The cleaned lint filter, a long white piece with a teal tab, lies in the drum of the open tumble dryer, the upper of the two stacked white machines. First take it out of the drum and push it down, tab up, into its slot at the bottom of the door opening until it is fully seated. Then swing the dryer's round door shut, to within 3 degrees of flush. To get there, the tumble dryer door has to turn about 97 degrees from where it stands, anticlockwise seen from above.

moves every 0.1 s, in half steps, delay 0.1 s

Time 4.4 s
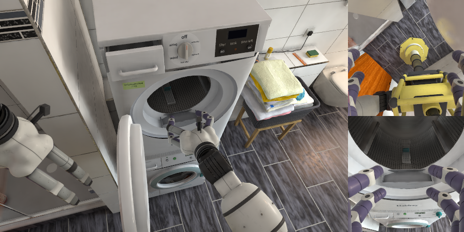C556 R525722394477550584597500526100t529437735i529562735m471563735r471437735e604694222 L418666310500600500591500459202t529617735i529383734m471383734r471617734e315639299

R492506536
R483510563t500513500i500488500m500488500r500512500
R478510581502500499500t500513500i500487500m500488500r500512500e461494566
R474514595t500504499i500494499m500495499r500505499e452496577
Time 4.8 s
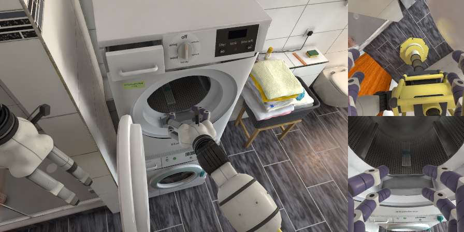C556 R523724404477550583596500527072t529452735i529549735m471549735r471451735e601694229 L418666310500600500591500459202t529617735i529383734m471383734r471617734e315638299

R474514603t500512497i500482496m500482496r500518496e447506582
R475516605504502501500t500505499i500495499m500495499r500505499e443512583
R475518607t500511498i500488498m500488498r500512498e440516580
R474526603506502500500t500496501i500506502m500505502r500495502e440522578
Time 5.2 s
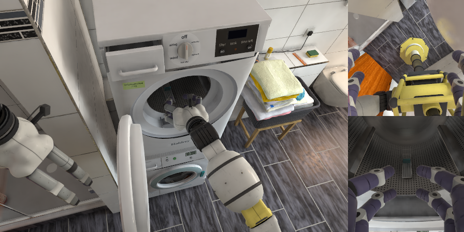C556 R517727426476550583596501528047t529463733i529536733m471536733r471464733e589695248 L418666310500600500591500459202t529617735i529383734m471383734r471617734e315638299

R473536600i500506502
R475544599
R475546599506504500500
R476540590
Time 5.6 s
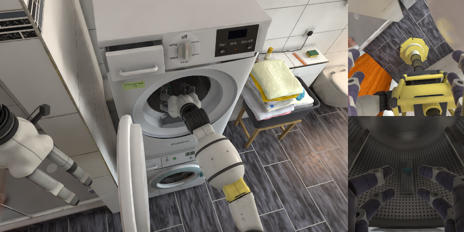C556 R511736448475550583596501528055t529459734i529540735m471540734r471460734e574703266 L418666310500600500591500459202t529617735i529383734m471383734r471617734e315638299

R479536579508504500500
R486526558
R492518538
R497504520
